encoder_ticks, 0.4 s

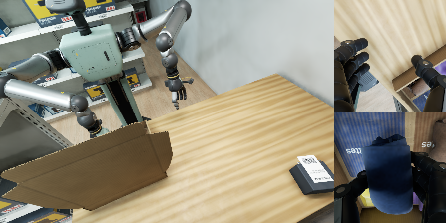R joints 107 18 -119 96 -64 12 77, 545 -89 98, 4 0 -100, 0 100 0, 35, tips 0 -27 145, 23 27 147, 0 26 146, -23 26 147. L joints 136 60 -132 116 -73 6 -75, 519 361 216, 24 4 -97, 78 -60 17, 68, tips 0 44 145, 23 -42 147, 0 -42 147, -23 -42 147. Torso joints 734. Base. Camera 1072 160 805, -65 14 -74, 34 93 -12
3271,2258,692,3143,1316,2180,2919,35,0,-27,145,23,27,147,0,26,146,-23,26,147,3591,2729,549,3373,1219,2117,1197,68,0,44,145,23,-42,147,0,-42,147,-23,-42,147,734,0,0,2048

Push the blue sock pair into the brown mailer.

3231,2271,667,3135,1349,2141,2901,34,0,-26,145,23,26,147,0,25,146,-23,26,147,3590,2729,548,3373,1220,2116,1197,69,0,43,145,23,-43,147,0,-43,147,-23,-42,147,735,0,0,2048
